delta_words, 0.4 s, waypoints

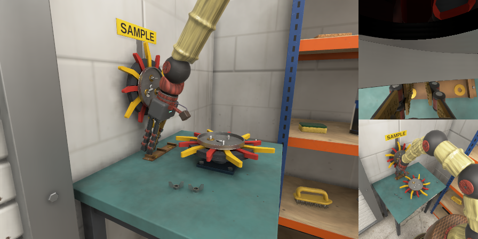R -100 230 639, -33 92 19, 48 -1 88, 22. Base. Camera 260, 0 21 98, 100 0 0

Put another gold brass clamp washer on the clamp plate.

R right 20 down 1 near 12 tipaway 0 B500500500
